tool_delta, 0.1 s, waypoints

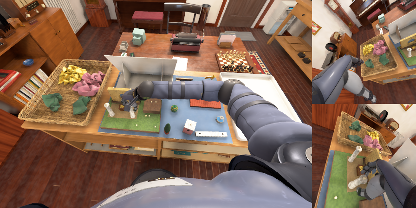R -139 572 363, -5 100 -4, -82 -2 58, 41, tips 15 19 124, 24 75 125, 7 75 125, -10 41 66, -21 39 59. L -523 243 178, 0 100 0, 20 0 -98, 96, tips 15 12 123, 21 -106 124, 4 -106 125, -13 -107 122, -28 -104 102. Base. Head -11 56. Camera 708, 0 83 56, 100 0 0

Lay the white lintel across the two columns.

R502500470500500500501t499500500i500500500m500500500r500501500l500500500 L500500500 B500500500 E499500
